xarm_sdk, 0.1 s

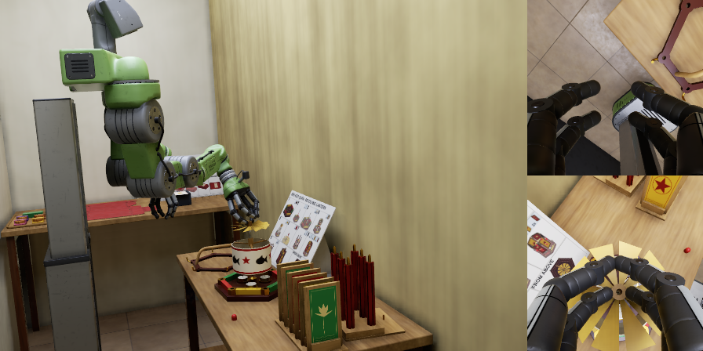R 459 119 254, 31 -53 -79, -87 -50 0, 0, tips 19 -6 147, 18 6 147, -18 18 147, -18 -10 147. L 223 592 200, -1 0 -100, 71 -71 0, 30, tips 18 23 147, 18 -23 147, -18 -23 147, -18 23 147. Base. Camera -19 -1559 642, 30 94 -14, 95 -31 -6
right.set_servo_cartesian([458.8, 118.7, 254.1, 180.0, -37.9, -60.0])
right.set_gripper_position(0)
right.move_thumb(18.8, -5.9, 146.7)
right.move_index(18.4, 5.8, 147.5)
right.move_middle(-18.4, 18.3, 147.1)
right.move_ring(-18.4, -10.1, 147.2)
left.set_servo_cartesian([222.9, 592.1, 200.3, -179.9, 0.4, 44.9])
left.set_gripper_position(202)
left.move_thumb(18.4, 23.1, 146.9)
left.move_index(18.4, -22.8, 146.6)
left.move_middle(-18.4, -22.8, 146.6)
left.move_ring(-18.4, 22.8, 146.6)
base.move(0.0, 0.0, 0.0)

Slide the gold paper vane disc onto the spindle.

right.set_servo_cartesian([459.4, 118.8, 253.1, 179.9, -38.0, -59.9])
right.move_thumb(18.8, -0.5, 144.3)
right.move_index(18.4, -3.3, 143.8)
right.move_middle(-18.4, 9.5, 144.4)
right.move_ring(-18.4, -1.9, 143.7)
left.set_servo_cartesian([222.7, 591.9, 200.5, -180.0, 0.4, 44.9])
left.set_gripper_position(203)
left.move_thumb(18.4, 23.0, 147.1)
left.move_index(18.4, -23.2, 146.3)
left.move_middle(-18.4, -23.2, 146.3)
left.move_ring(-18.4, 23.2, 146.3)
base.move(0.0, -0.1, 0.0)
